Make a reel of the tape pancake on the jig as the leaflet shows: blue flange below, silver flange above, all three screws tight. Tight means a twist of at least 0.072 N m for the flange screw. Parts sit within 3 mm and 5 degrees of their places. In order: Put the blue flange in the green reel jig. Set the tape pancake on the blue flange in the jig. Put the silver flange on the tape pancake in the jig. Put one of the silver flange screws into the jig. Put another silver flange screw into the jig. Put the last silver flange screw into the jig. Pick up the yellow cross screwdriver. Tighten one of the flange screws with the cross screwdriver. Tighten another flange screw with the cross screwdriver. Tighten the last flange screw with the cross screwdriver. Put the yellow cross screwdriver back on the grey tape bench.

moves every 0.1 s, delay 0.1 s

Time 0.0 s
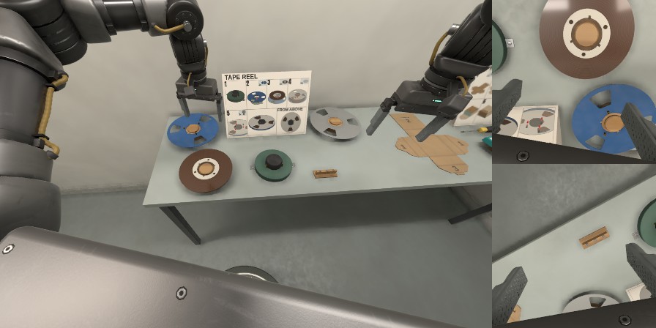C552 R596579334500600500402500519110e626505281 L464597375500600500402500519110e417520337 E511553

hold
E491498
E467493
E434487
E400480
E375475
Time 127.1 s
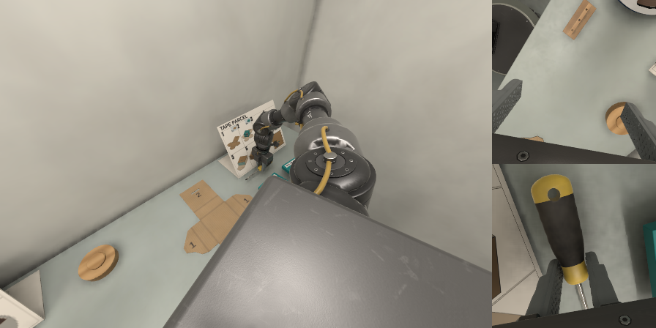C546 R521678414499600500568500427027e550566380 L392616234500600500408500539110e371523182 E442546

R500487500
R500493499
hold
hold
hold
R500496499 L500499501500501500500
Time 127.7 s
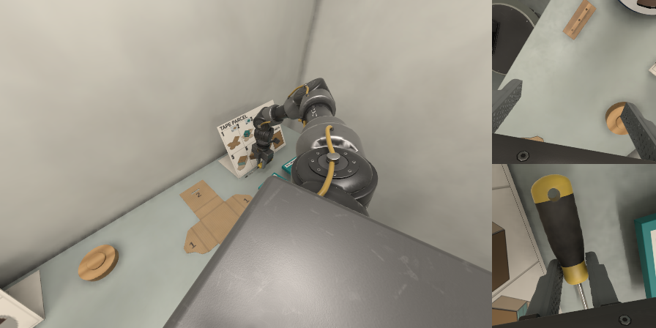C546 R521674414500600500568500427027e553563380 L392616234500600500408500539110e371523182 E442546

R500491497 L500499502500502500497
R499487495 L499498504500503500507
R498485493 L499498506500504500490
R498484492 L499497508500505500496
R497483491 L498497510500506500494
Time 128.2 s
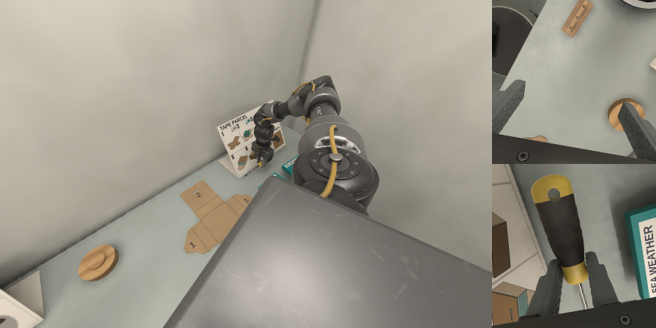C546 R520669412500600500568500427027e556561379 L392615236500600500410500544099e371523183 E442546

R495484491500496501500 L498496512500507500500
R494486491501492502500 L498496514500508500490
R493488490501490503500 L498496514501508500500
R491489489501489504500 L498496514501508500495
R488489487502487504500 L498496513500508500500
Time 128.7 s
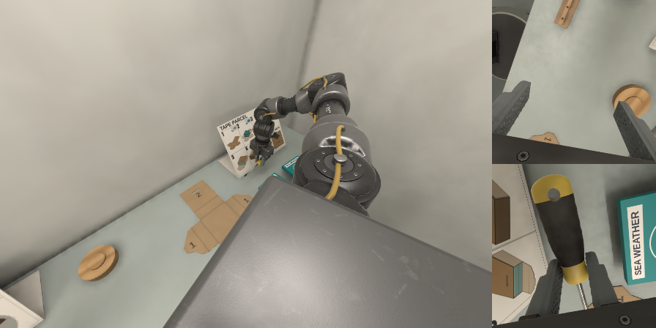C546 R517661407496600501576503435027e562558378 L391613243500600500417500555088e372521189 E442546

R487489486502486504500 L497496513500509500495
R484489485502485505500 L498495514500509500500
R483489484501484505500 L498495514500508501495
R479488482502483505500 L498495514500508501500
R476488480502482506500 L498495514500509500494
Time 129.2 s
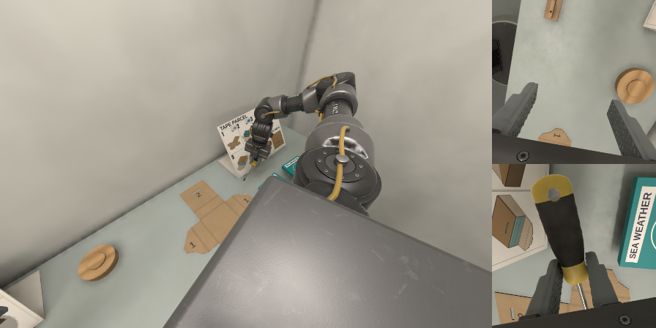C546 R509656399488599502590512458027e566557376 L390611251500600500426500567078e374520195 E442546

R473487478503482506500 L497495514500509500500
R470486476503482507500 L497496514501509500495
R467486475503482507500 L498496514501508500500
R466487473503482507500 L498496514500508500495
R464488472503482507500e486495506 L498495514500508500500e503498508
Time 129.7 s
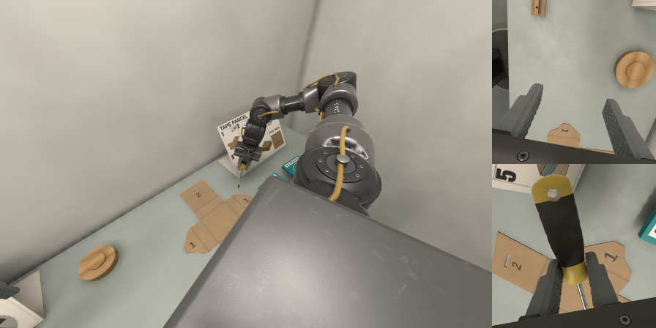C546 R494649387476597502596524490027e566556376 L389608258500600500438500578062e376519201 E442546

R464489472503482507500 L498495514500508500497e507494512
R464489473503482507500 L498496513500508500500
R466492472503483507500 L498496511500507500497
R465493472504483508500 L499497509500505500500
R465493472504483509500 L499498507500504501500
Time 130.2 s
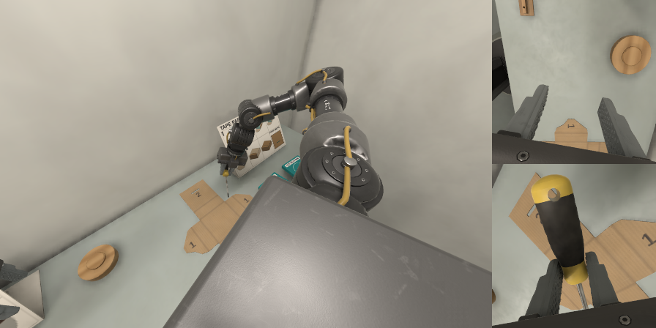C546 R476644373464593498591535521027e558554379 L388606265501600500449500586056e379516207 E442546

R464493471504482509500 L499498505500504501500
R464493471504483508500 L499499503
R463494471505483509500 L499499502
R463495471505483509500e472503504 L499500500500500500503
R463495470505484510500 L500500499500500500503
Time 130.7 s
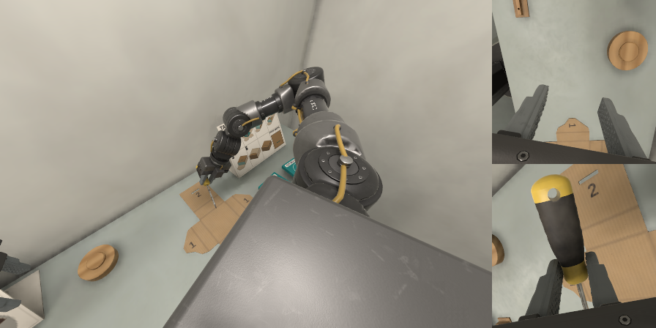C546 R457641358452587493573545551027e546556382 L387605267500600500453500588056e380515209 E442546

R462494469504484510500 L500500499501500500503
R463495468504484511500e469506502 L500500500501500500496
R462495469505484511500 Le500500500
R463497469505485511500e470510499
R463496468505485512500
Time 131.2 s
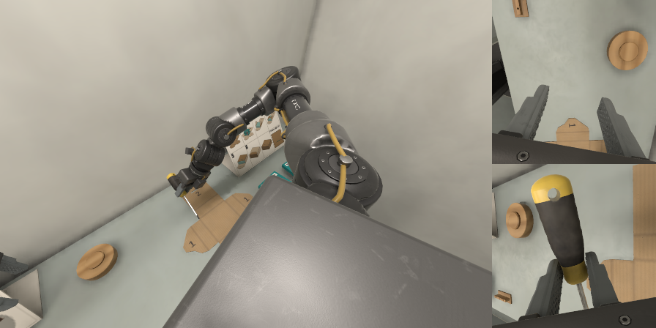C546 R437637342440578484546550573027e530557383 L387604267500600501453499588055e380516208 E442546

R467500466506486512500
R467497466506486513500
R469497466505486513500e473516494
R470497465505486513500
R471498465506487514500
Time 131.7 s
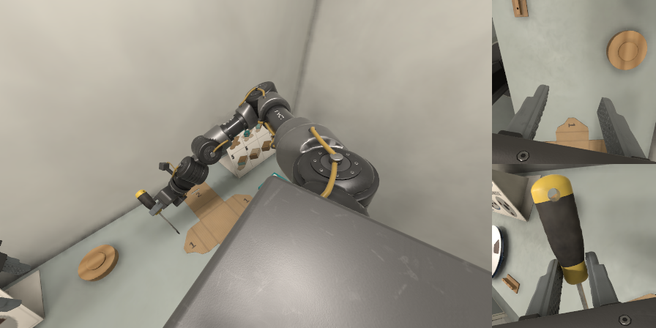C546 R419637325430566474514549586027e515566381 L387605267500600501453499588055e380515209 E442546

R472498466506489515500
R475498465506489515500
R476497465506489515500e478523488
R478497464506489516500
R479497463505491516500
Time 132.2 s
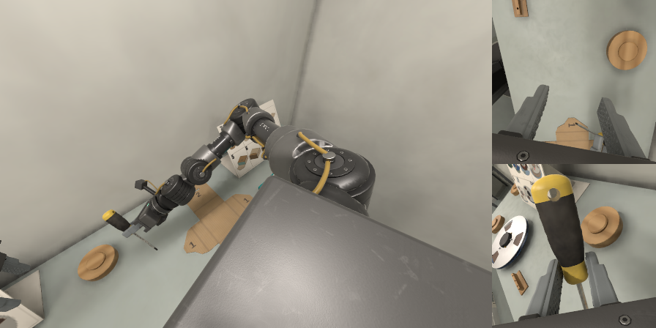C546 R405636306421550465484539591027e502577376 L387605267500600501453499588055e380515209 E442546

R482498463505492515500e480526483
R484498464505493515500
R487499467505494515500
R488499469504495514500
R490499471504496513500
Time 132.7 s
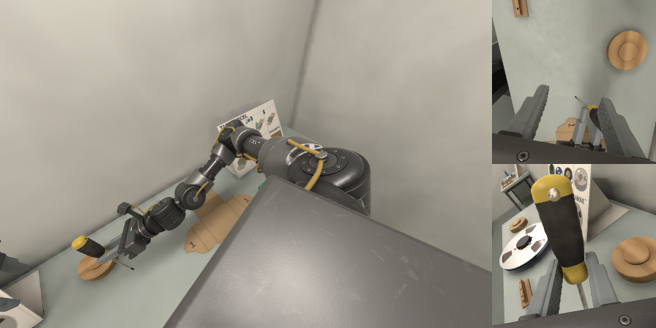C546 R397635288415531457463523590027e492590367 L387605267500600501453499588055e380515209 E442546

R490499474504497512500e487519481
R491499477503497511500
R492499478503498510500
R494501481503499509500
R495500483502499508500
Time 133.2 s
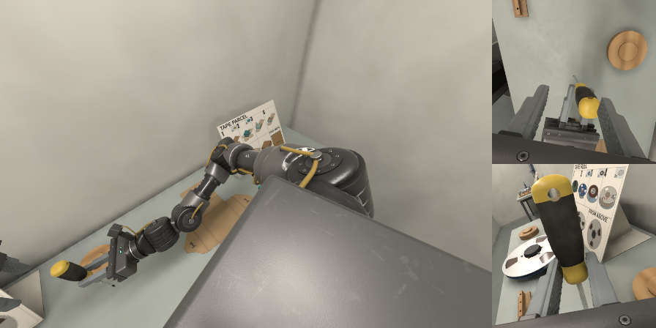C546 R392635275413517454455509589027e486601357 L387605267500600501453499588055e380516209 E442546

R496500486502499507500
R497499488502499506500
R498500490501499504500
R498500493501500503500
R499500496
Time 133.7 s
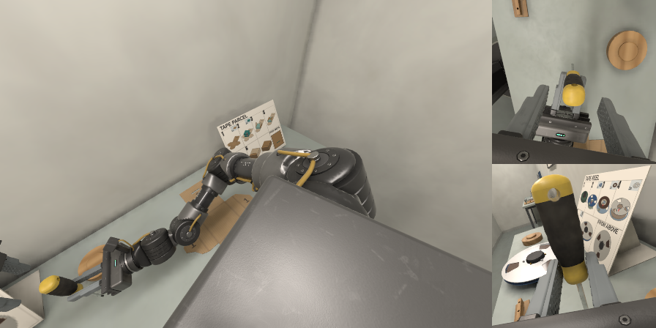C546 R390635269412509453453501588027e484607351 L387605267500600501453499588055e380515209 E442546

hold
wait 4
R501500499
hold
hold
hold
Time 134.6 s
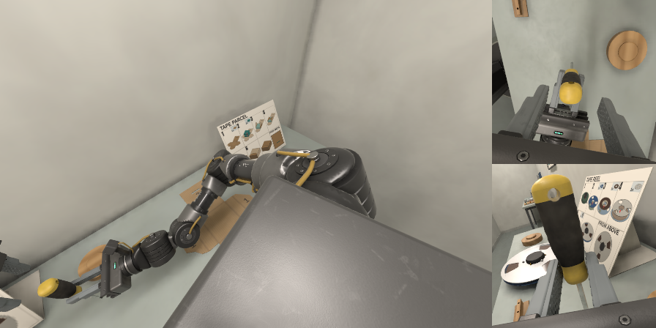C546 R390635268412509454453500589027e483608350 L387605267500600501453499588055e380515209 E442546

E506500
E525500
E553500
E585500
E615500
E640500
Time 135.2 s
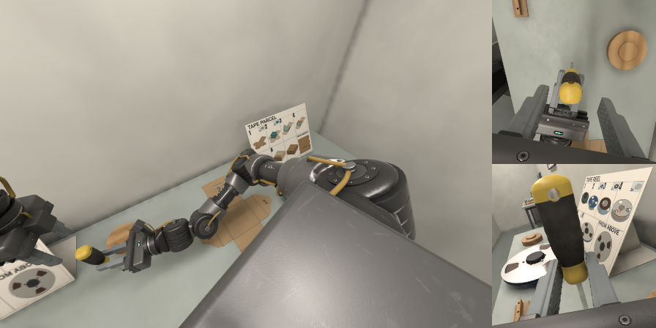C546 R401635292404509475475500597027e511608351 L398605291500600501474499597055e378515236 E455546

E657500
E665500
E664500
E653500
E634500
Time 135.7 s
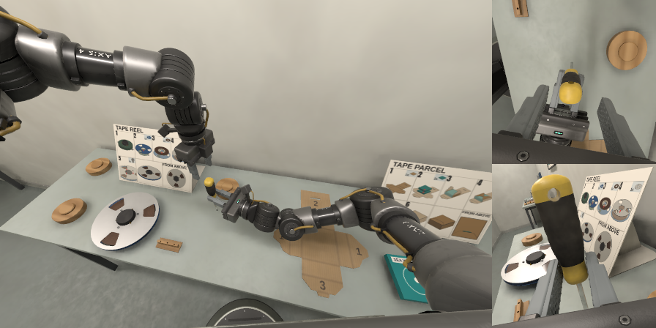C546 R477635345416509553554500584027e595608305 L475605346500600501553499585055e421515324 E502546

E607500
E575500
hold
hold
hold
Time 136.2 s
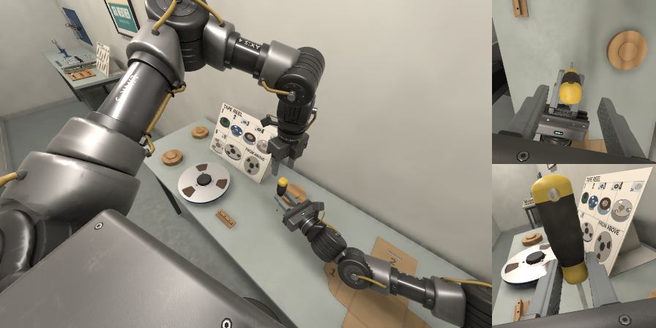C546 R532635343449509586586500551027e618608253 L531605345501600500586499551055e472515350 E529546

hold
hold
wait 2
L501502497499500500500
L502505495499500500503
L503509493499500500500
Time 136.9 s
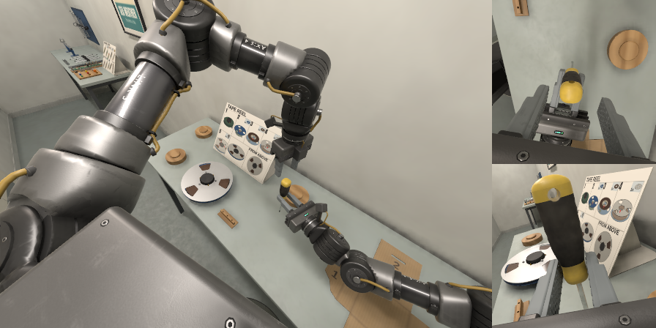C546 R533635342450509586587500550027e619608252 L532606344501600499586500550055e474516350 E530546

L504512492499501499496
L503515493
L502517495499500499492
L501519497
L500520499
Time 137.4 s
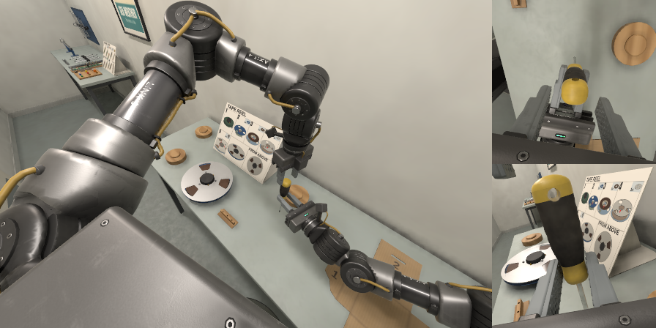C546 R533635342450509586587500550027e618608252 L534613341502600498587500550050e476521352 E530546

L500520499
L500520499500500500497
L500521499500500500507
L500521500
L500519500
